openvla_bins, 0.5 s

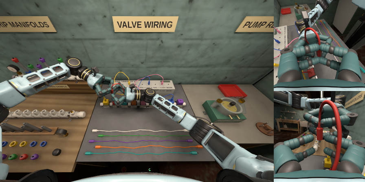R -147 16 499, -98 -5 -17, -6 -81 58, 21, tips 19 -19 109, 19 18 109, -19 18 109, -19 -18 109. L -126 4 481, 81 56 15, -37 70 -61, 0, tips 19 7 107, 19 -7 108, -19 -5 108, -19 5 107. Base. Head 0 49. Camera 590, 0 -66 -75

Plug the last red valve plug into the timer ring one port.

127 128 128 128 128 128 51 128 128 128 128 129 129 128 128 128 128 128 128 128 128 128 128 128 128 1 128 124 123 128 132 120 128 132 120 128 124 120 128 128 128 128 128
